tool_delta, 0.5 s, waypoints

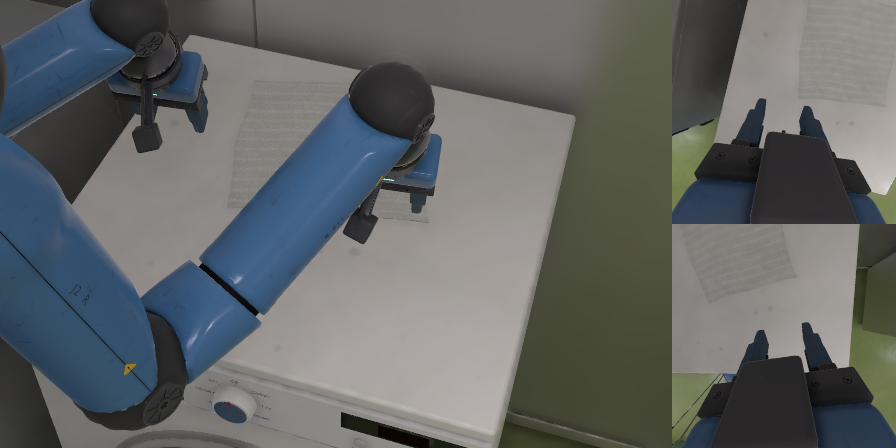R 64 798 782, 5 91 40, 98 2 -17, 50. L -183 798 911, 5 91 41, 98 2 -17, 50. Camera 1820, 0 73 68, 100 -1 0

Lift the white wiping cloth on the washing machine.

R593505522502526492488 L515549487502525492488
